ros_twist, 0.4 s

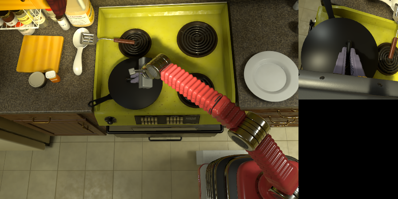R 677 -496 1020, 48 -15 -87, -1 -99 17, 12. Camera 518 -26 2237, 7 -29 -96, -100 0 -7

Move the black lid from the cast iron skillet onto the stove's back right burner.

twist: {linear: {x: -0.001, y: 0.002, z: 0.093}, angular: {x: 0.00, y: 0.00, z: 0.00}}
gripper: {position: 0.000}
